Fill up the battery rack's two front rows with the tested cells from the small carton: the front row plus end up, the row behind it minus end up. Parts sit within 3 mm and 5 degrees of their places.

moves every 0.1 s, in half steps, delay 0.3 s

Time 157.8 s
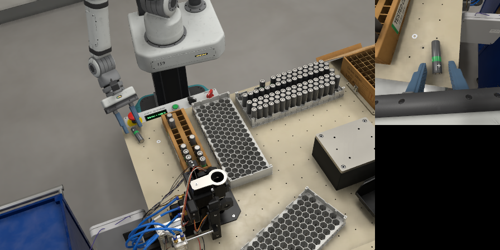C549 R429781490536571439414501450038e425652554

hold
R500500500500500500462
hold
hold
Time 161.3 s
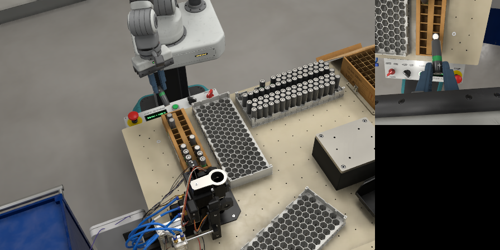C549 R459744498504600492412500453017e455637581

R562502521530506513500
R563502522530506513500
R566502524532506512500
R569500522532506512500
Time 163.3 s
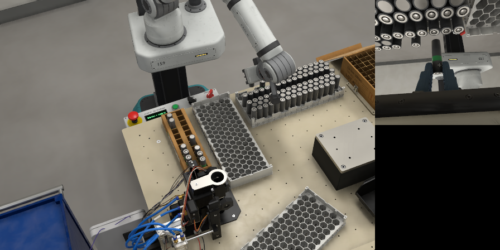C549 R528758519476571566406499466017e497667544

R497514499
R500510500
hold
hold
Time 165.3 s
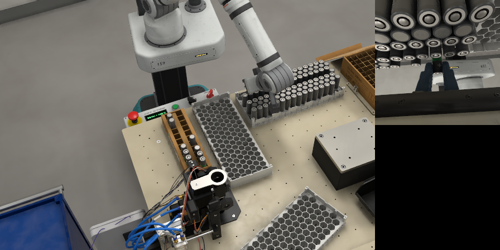C549 R528765519476571566406499466017e498669542

R500506500
R501508502
hold
hold
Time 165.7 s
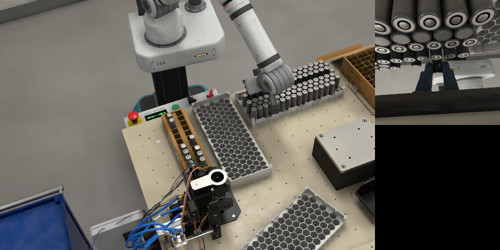C549 R528766519476571566406499466017e499670541

R500504500
R500500500
R500498500
R498496501
R498494501
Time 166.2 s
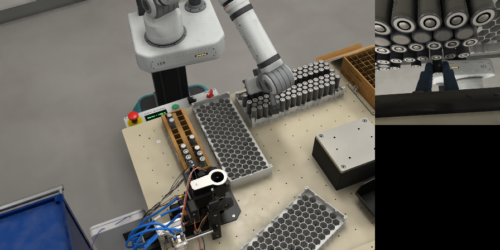C549 R528766519476570567406499466017e499670541

hold
hold
hold
hold
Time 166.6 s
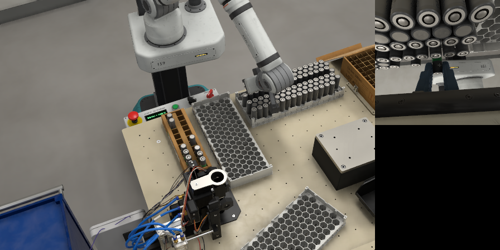C549 R528765519476571566406499466017e498669542

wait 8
R501500502
hold
hold
R498500501
hold
hold
hold
R501502502
hold
R500502500
R500504500
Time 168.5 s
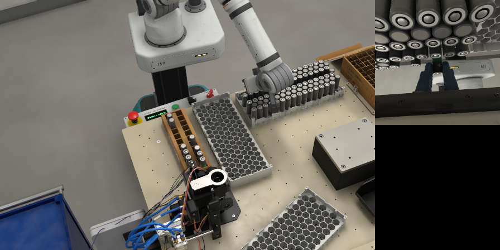C549 R528766520476571566406499466017e498669542

R500506500
R500506500
R500504500
R502502499
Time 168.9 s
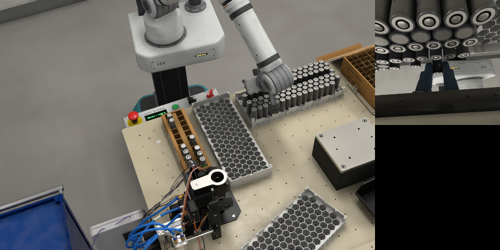C549 R528767519476571566406499466017e498670542

hold
hold
R501500502499500498514
R501500502499500498509
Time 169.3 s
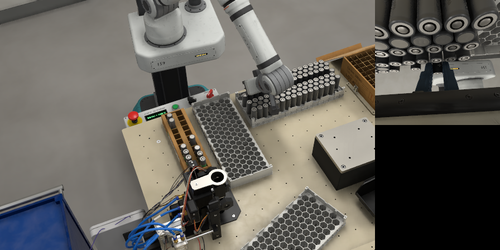C549 R528767519475571566406499466017e499671541

hold
R500500500
hold
hold
hold
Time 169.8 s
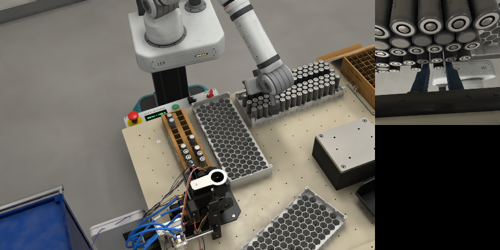C549 R528768520476571566406499466026e499670541

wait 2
R500494500
R502486499
R500472500
R496460501
R483452495497500499500
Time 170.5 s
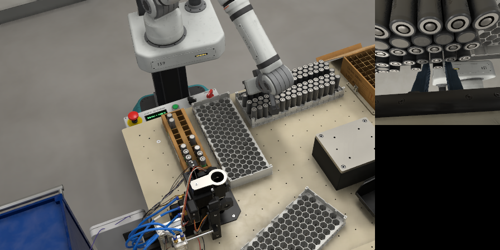C549 R528767519476571566406499466026e498670542

R468452488493500498500
R443470477485500495500
R424490470478500493500
R417500468473500490500
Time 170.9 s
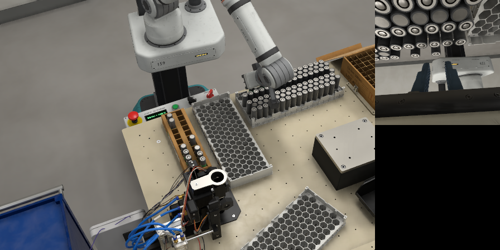C549 R526758519476572565406499466026e494664545

R421504468469500490500
R427504468469500490500
R432502469469498490500
R434504470469498490500
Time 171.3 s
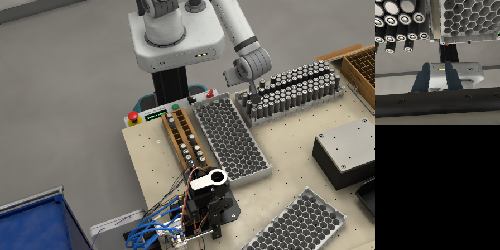C549 R510756512482583552406500467026e482654551

R435504472467500490500
R432502471469500490500
R429500468469500490500
R425500467471500489500
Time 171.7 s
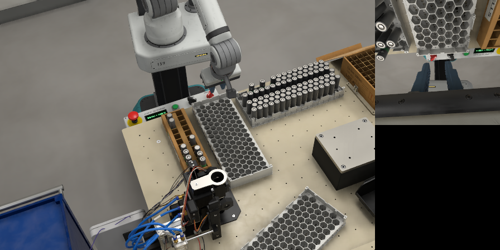C549 R496757506489594531406500467026e472647558

R422500466473500490500
R423498468478500493500
R429498472484500497500
R437506478491500499500
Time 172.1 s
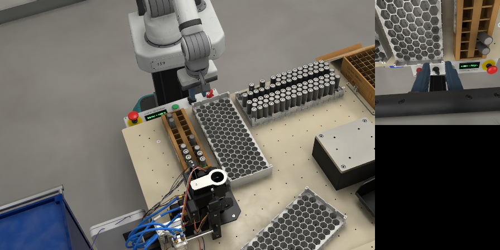C549 R480757499497599510406501467026e462642565

R445516481
R459528487
R473534490
R488536496
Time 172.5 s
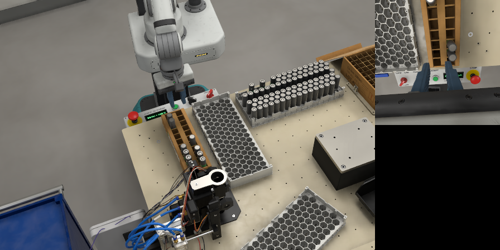C549 R465758493500600500406500467026e457642565

R497536499
R500528500
R500522500
R498514501
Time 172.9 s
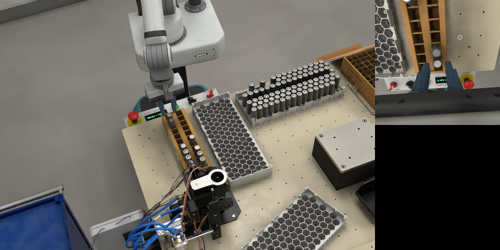C549 R460765491500600500406500467026e456644559

R501508502
R501502502
hold
R500500500500500500487
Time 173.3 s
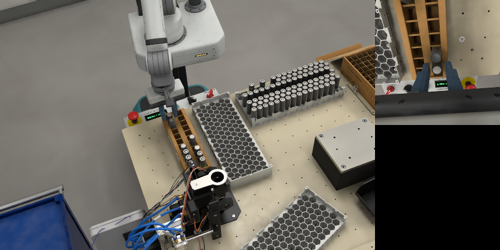C549 R460770491500600500406500467026e456645557

hold
hold
hold
hold
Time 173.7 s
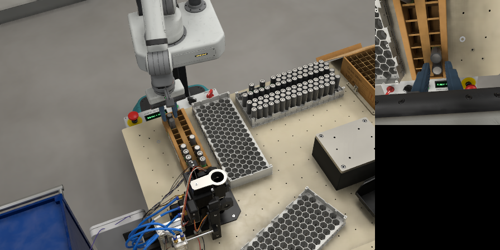C549 R460770491500600500406500467018e456645557

R500500500500500500495
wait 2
R500492500
R500482500
R500466500
R500452500
R500438500
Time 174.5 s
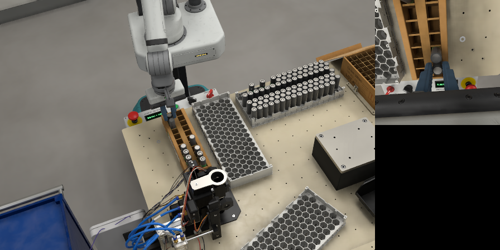C549 R460769491500600500406500467017e456645557

R503430501
R505432502
R512438504
R531452510
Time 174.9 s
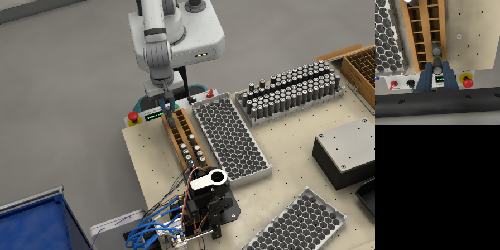C549 R460758491500600500406500467017e456641566

R554466515
R574484523
R588494526
R596498532
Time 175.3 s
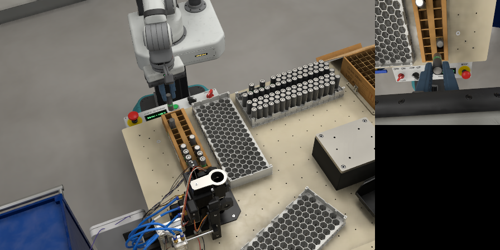C549 R465746493500600500406500467017e457639573

R599500533
R597502536
R597502536
R599502535
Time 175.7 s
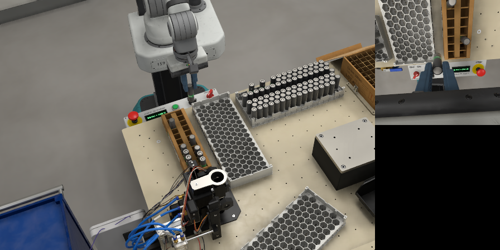C549 R484744499499600500406499467017e462638576

R599502535
R597502534
R592500533
R587502531
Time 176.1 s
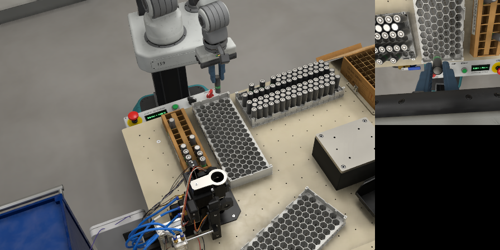C549 R505745507499600500406499467017e469639577

R584502528
R577502526
R568500525
R559500522
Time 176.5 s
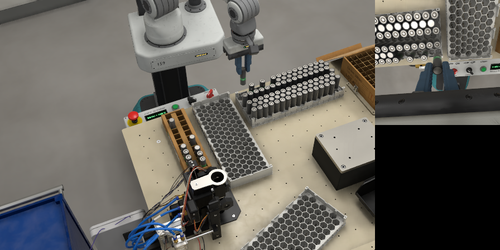C549 R525745514499600500406499467017e476640577

R553504519
R544512516
R534520511
R519524506
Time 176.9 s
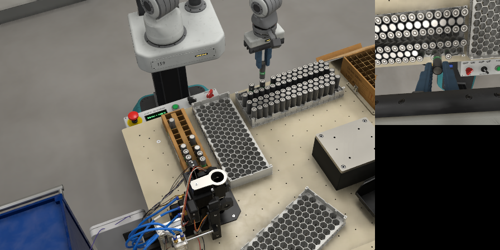C549 R539745519499600500406500467017e482642576

R507522502
R501516502
R501510502
hold
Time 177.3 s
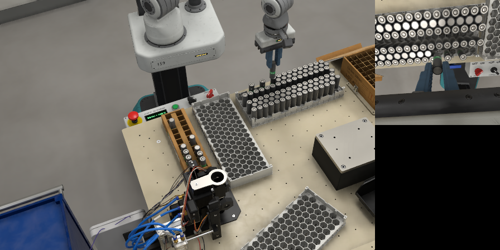C549 R545750521500600500406500467017e486644575

hold
hold
R500500500
R500504500
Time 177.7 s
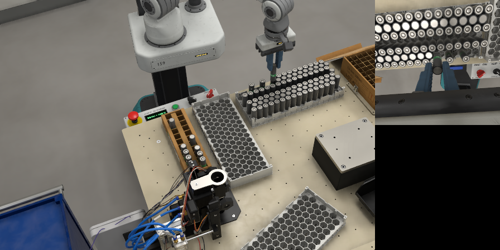C549 R545752521500600500406500467017e487644574

R500510500
R500514500
R500520500
R500524500
R500526500
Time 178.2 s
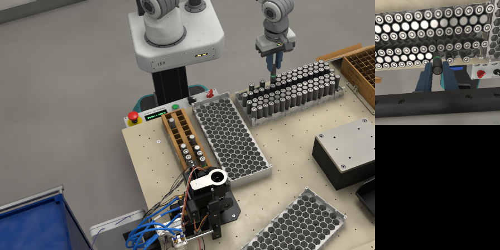C549 R545753521500600500406500467017e487645573

R500526500
R500526500
R501526502
R501522502
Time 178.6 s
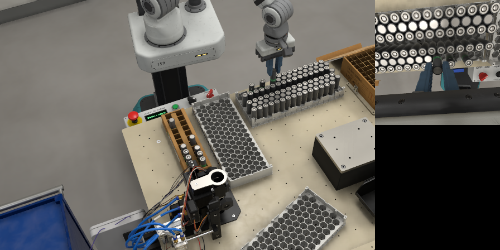C549 R545759521500600500406500467017e489646572

R500516500
R499510498
hold
R500502500
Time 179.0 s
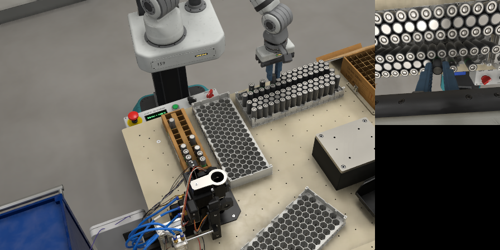C549 R546764521500600500406500467017e491648570

hold
hold
hold
hold
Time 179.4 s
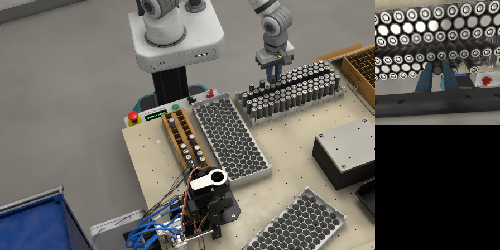C549 R546765521500600500406500467017e492648570

R502500499
R502502499
R501504502
R499506503
R500506500
R500506500
R500508500500500500504
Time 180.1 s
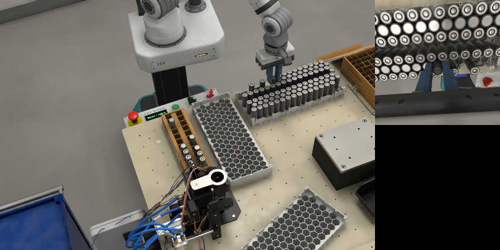C549 R546766521500600500406500467017e492648569

hold
hold
hold
hold
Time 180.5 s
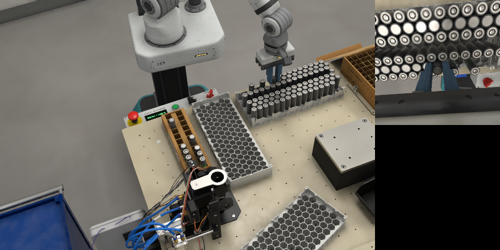C549 R546766521500600500406500467017e492648569

R500506500
R500502500
R499500498
R497498499
R498496501
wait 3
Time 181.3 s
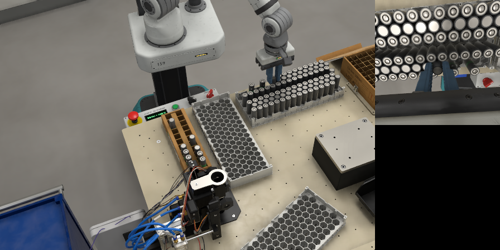C549 R546766521500600500406500467017e492648569

hold
R500500500
R500502500
R500504500
R500506500
R500506500
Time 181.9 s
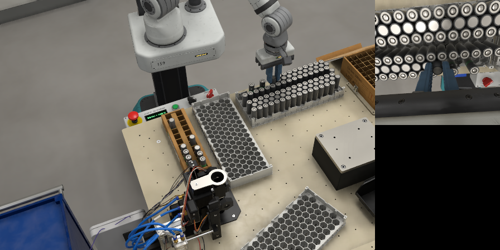C549 R546765521500600500406500467017e492648569

hold
R500508500
hold
hold
R498504501500500500490
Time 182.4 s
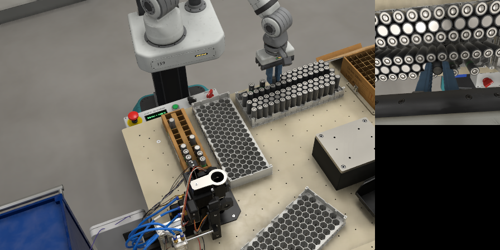C549 R546766521500600500406500467017e492649569

R498502501
R498498501
R497496499501500502500
hold
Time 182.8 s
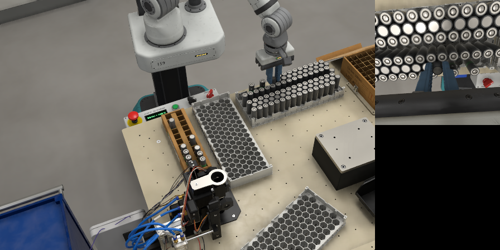C549 R546766521501600500406500467017e492648569

R500498500
hold
hold
hold
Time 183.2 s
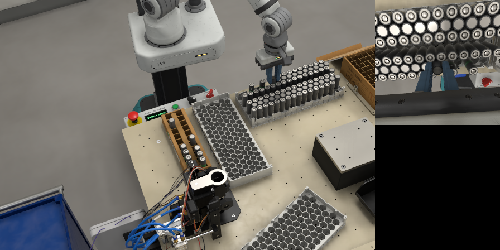C549 R545765521500600500406500467017e492648569

R500496500
R500494500497500499500
R501492502
R501490502497500499500
R501492502
R501494502
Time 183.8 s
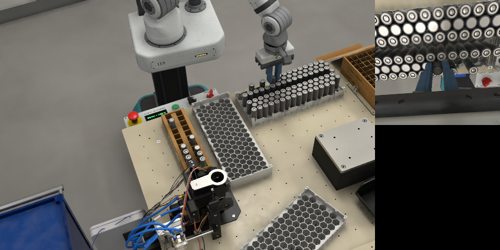C549 R545765521500600499406500467017e491648570

hold
hold
hold
hold
